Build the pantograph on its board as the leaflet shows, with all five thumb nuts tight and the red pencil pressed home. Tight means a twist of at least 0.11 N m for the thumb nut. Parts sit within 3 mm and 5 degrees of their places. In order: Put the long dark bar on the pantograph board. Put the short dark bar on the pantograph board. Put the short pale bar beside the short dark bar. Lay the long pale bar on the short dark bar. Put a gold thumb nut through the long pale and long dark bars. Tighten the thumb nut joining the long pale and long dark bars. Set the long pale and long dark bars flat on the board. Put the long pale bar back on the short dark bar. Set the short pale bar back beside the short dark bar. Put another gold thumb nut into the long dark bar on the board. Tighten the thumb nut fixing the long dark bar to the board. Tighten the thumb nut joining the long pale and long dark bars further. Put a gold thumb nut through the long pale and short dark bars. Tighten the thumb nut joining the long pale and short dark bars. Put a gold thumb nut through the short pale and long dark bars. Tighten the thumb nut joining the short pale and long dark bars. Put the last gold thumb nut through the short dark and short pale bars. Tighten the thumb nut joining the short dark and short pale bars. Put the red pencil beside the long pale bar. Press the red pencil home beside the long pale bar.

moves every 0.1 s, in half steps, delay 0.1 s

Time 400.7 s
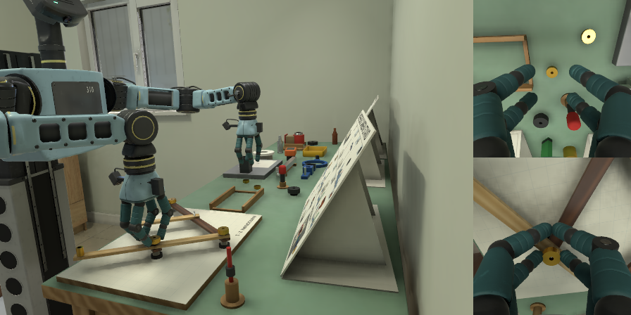C511 R453569413502600497554501584003t519490630i519509630m481517630r481481630e389507368 L508556529500600503543498590036t519526631i519474631m481474631r481526631e452507582

Rm500506500r500495500
Rr500498500
hold
R501496504t500488500i500512500m500511500r500489500
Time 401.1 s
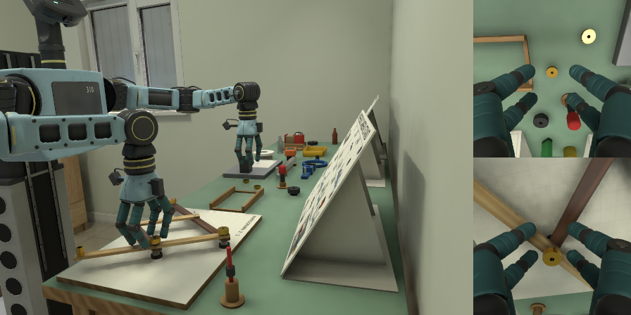C511 R453570413501600497554501584033t519475631i519524631m481525631r481475631e389507368 L508556529500600503543498590036t519526631i519474631m481474631r481526631e452507582

R506494506i500513500m500512500r500488500
R509494508500478500500
R506496506500436500500i500505500
R501498504499396498500
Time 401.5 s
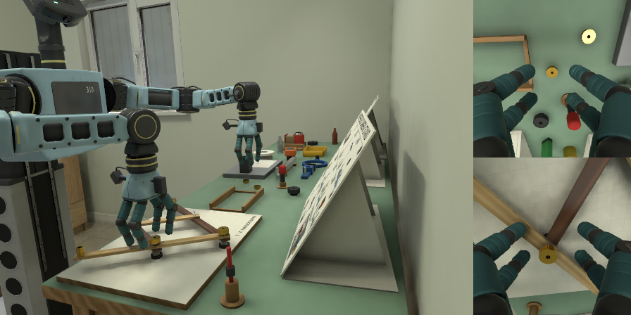C511 R454569414501600498548501588056t519464631i519536631m481536631r481464631e390507369 L508556529500600503543498590036t519526631i519474631m481474631r481526631e452507582

R498498501499374498500t500499500
R498500501499368498500e502492499
R498500501498366501500
R500500500498366501500
